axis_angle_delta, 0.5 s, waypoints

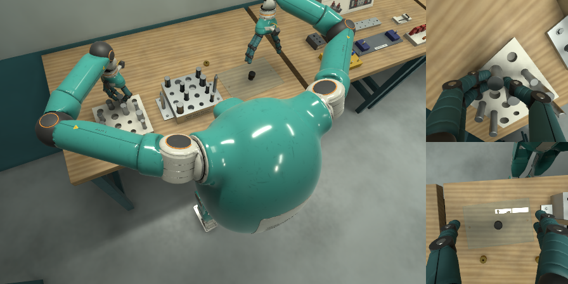R 371 -273 1047, -34 1 -94, 2 100 0, 126, tips 0 -75 146, 12 74 147, -12 74 147. L 466 324 935, 0 0 -100, -72 -70 0, 19, tips 0 18 145, 12 -19 146, -12 -18 146. Base. Camera -211 302 1771, 37 -26 -89, -43 -90 8

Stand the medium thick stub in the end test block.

right position: 0.0 0.0 0.0; middle: 0.0 0.0 0.0
left position: 0.1 -0.3 4.7; gripper: 0.4; thumb: 0.0 -1.5 -0.6; index: 0.0 1.2 -0.4; middle: 0.0 1.3 -0.4
base: 0.0 0.0 0.0
